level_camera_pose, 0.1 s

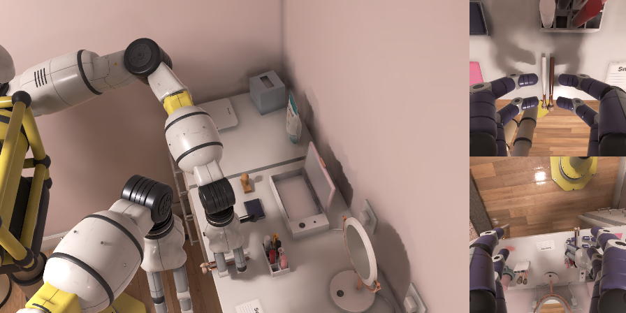R -246 1214 659, 0 100 0, -15 0 99, 202, tips 29 -117 235, 29 116 235, -29 116 235, -29 -116 235. L -133 1508 878, 0 100 0, 26 0 -97, 41, tips 29 33 211, 29 -33 211, -29 -33 210, -29 33 211. Camera 2301, -5 75 66, 100 7 0
R438803415500600500485500599202t500500500i500500500m500500500r500500500 L467877470500600500526500403041t500500500i500500500m500500500r500500500

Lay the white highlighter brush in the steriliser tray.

L467880469500600500526500403040
